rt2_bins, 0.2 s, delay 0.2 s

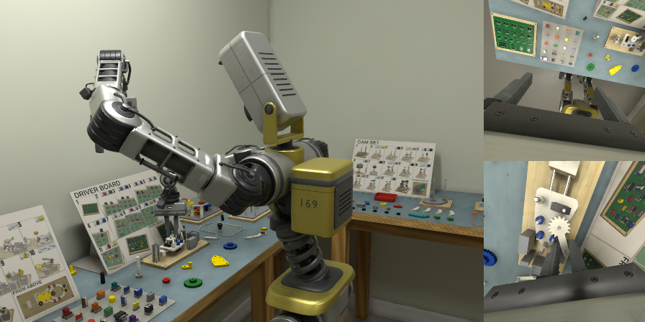R 576 -151 66, -1 1 -100, 85 52 0, 18. L 403 236 463, 0 0 -100, 0 -100 0, 110. Base. Camera -470 1035 629, 52 -83 -19, -85 -52 -2

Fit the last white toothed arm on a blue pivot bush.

0 121 119 152 128 128 129 213 128 128 128 128 128 128 0 128 128 128
